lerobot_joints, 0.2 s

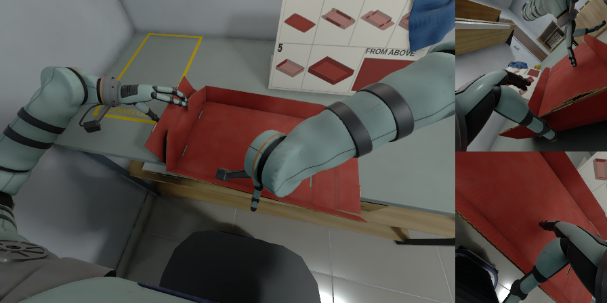R joints 115 36 -97 133 101 -89 154, 327 -9 816, -38 2 -93, 92 -6 -38, 81, tips 13 -32 89, 21 115 88, 4 124 90. L joints 18 65 5 115 137 -67 -33, 458 241 891, 17 -48 -86, -29 81 -51, 81, tips 13 11 103, 18 -90 104, 3 -89 106. Torso joints 147. Base. Head 12 48. Camera 198 18 1236, 44 14 -89, 20 -98 -5
{"right_j1.pos": 115.3, "right_j2.pos": 35.7, "right_j3.pos": -96.9, "right_j4.pos": 132.6, "right_j5.pos": 100.6, "right_j6.pos": -88.7, "right_j7.pos": 154.0, "right_grip.pos": 100, "right_thumb_x.pos": 12.9, "right_thumb_y.pos": -31.5, "right_thumb_z.pos": 89.0, "right_index_x.pos": 21.5, "right_index_y.pos": 115.1, "right_index_z.pos": 87.7, "right_middle_x.pos": 3.8, "right_middle_y.pos": 124.5, "right_middle_z.pos": 90.1, "left_j1.pos": 17.7, "left_j2.pos": 65.4, "left_j3.pos": 4.6, "left_j4.pos": 115.5, "left_j5.pos": 136.8, "left_j6.pos": -67.2, "left_j7.pos": -33.0, "left_grip.pos": 100, "left_thumb_x.pos": 12.9, "left_thumb_y.pos": 10.6, "left_thumb_z.pos": 103.2, "left_index_x.pos": 18.0, "left_index_y.pos": -89.6, "left_index_z.pos": 104.1, "left_middle_x.pos": 3.2, "left_middle_y.pos": -89.3, "left_middle_z.pos": 105.6, "t1.pos": 147.2, "forward.pos": 0.0, "left.pos": 0.0, "turn_left.pos": 0.0, "pan.pos": 11.9, "tilt.pos": 48.0}

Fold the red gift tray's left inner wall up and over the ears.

{"right_j1.pos": 114.0, "right_j2.pos": 34.8, "right_j3.pos": -97.8, "right_j4.pos": 132.0, "right_j5.pos": 98.7, "right_j6.pos": -88.6, "right_j7.pos": 154.4, "right_grip.pos": 100, "right_thumb_x.pos": 12.3, "right_thumb_y.pos": -30.9, "right_thumb_z.pos": 89.2, "right_index_x.pos": 21.7, "right_index_y.pos": 117.1, "right_index_z.pos": 84.7, "right_middle_x.pos": 4.0, "right_middle_y.pos": 124.9, "right_middle_z.pos": 89.7, "left_j1.pos": 17.7, "left_j2.pos": 65.4, "left_j3.pos": 4.6, "left_j4.pos": 115.4, "left_j5.pos": 136.8, "left_j6.pos": -67.3, "left_j7.pos": -33.1, "left_grip.pos": 100, "left_thumb_x.pos": 13.2, "left_thumb_y.pos": 10.2, "left_thumb_z.pos": 103.8, "left_index_x.pos": 18.4, "left_index_y.pos": -90.2, "left_index_z.pos": 103.5, "left_middle_x.pos": 3.2, "left_middle_y.pos": -89.2, "left_middle_z.pos": 105.6, "t1.pos": 147.1, "forward.pos": 0.0, "left.pos": 0.0, "turn_left.pos": 0.0, "pan.pos": 11.7, "tilt.pos": 48.0}
